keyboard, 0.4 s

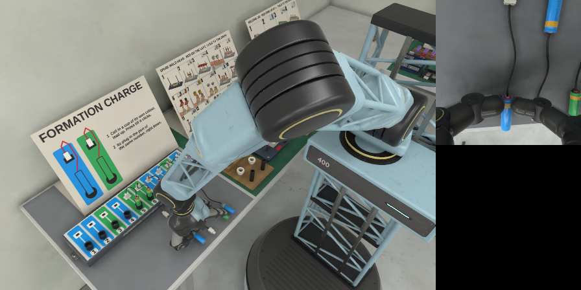R -66 897 524, 11 99 13, 63 -17 76, 7, tips 0 -17 158, 30 102 173, 0 13 159, -30 108 170. Base. Camera 915, 0 70 71, 100 -1 0

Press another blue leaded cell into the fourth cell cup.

> a1 r13 x7 ring 0 -2 0
